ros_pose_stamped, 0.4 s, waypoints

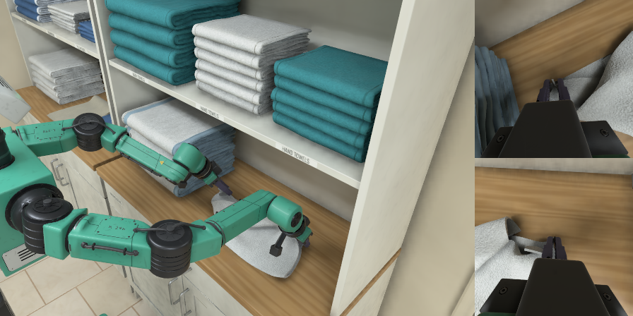R 636 -451 18, 53 5 -84, 0 -100 -6, 4. L 625 -130 35, 58 -11 -80, -31 -94 -10, 15. Camera -37 -865 810, 58 60 -55, 72 -69 0
right_pose: {position: {x: 0.6356, y: -0.4510, z: 0.0176}, orientation: {x: -0.960, y: 0.010, z: -0.277, w: 0.028}}
right_gripper: {position: 0.0043}
left_pose: {position: {x: 0.6251, y: -0.1300, z: 0.0346}, orientation: {x: 0.935, y: -0.167, z: 0.312, w: 0.002}}
left_gripper: {position: 0.0150}

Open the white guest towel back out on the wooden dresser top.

right_pose: {position: {x: 0.6350, y: -0.4427, z: 0.0143}, orientation: {x: -0.961, y: -0.010, z: -0.275, w: -0.033}}
right_gripper: {position: 0.0050}
left_pose: {position: {x: 0.6258, y: -0.1304, z: 0.0357}, orientation: {x: 0.935, y: -0.167, z: 0.312, w: 0.003}}
left_gripper: {position: 0.0022}
